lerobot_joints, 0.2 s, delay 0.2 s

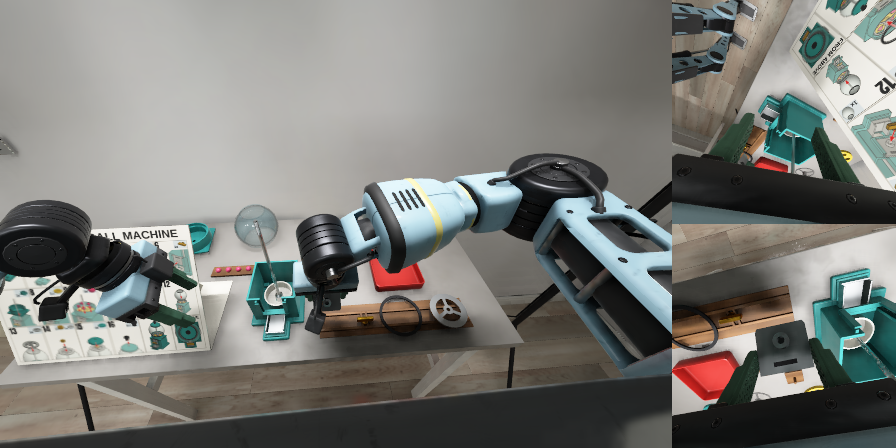R joints 103 15 -100 115 -105 83 -79, 371 -7 141, 23 0 -97, -1 100 0, 59. L joints 99 74 -88 132 95 -72 -15, 346 250 194, 10 -32 -94, 95 31 0, 69. Torso joints 505. Base. Camera 113 -7 577, 74 -6 -67, -8 -100 0
{"right_j1.pos": 102.9, "right_j2.pos": 15.2, "right_j3.pos": -100.0, "right_j4.pos": 114.7, "right_j5.pos": -104.9, "right_j6.pos": 83.0, "right_j7.pos": -78.9, "right_grip.pos": 54, "left_j1.pos": 98.8, "left_j2.pos": 73.7, "left_j3.pos": -87.6, "left_j4.pos": 132.0, "left_j5.pos": 95.1, "left_j6.pos": -71.6, "left_j7.pos": -14.6, "left_grip.pos": 63, "t1.pos": 505.2, "forward.pos": 0.0, "left.pos": 0.0, "turn_left.pos": 0.0}

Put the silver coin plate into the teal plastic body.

{"right_j1.pos": 105.6, "right_j2.pos": 8.4, "right_j3.pos": -102.8, "right_j4.pos": 119.2, "right_j5.pos": -117.3, "right_j6.pos": 87.5, "right_j7.pos": -66.4, "right_grip.pos": 41, "left_j1.pos": 98.8, "left_j2.pos": 73.8, "left_j3.pos": -87.6, "left_j4.pos": 132.1, "left_j5.pos": 95.1, "left_j6.pos": -71.6, "left_j7.pos": -14.7, "left_grip.pos": 63, "t1.pos": 505.3, "forward.pos": 0.1, "left.pos": 0.1, "turn_left.pos": 0.0}
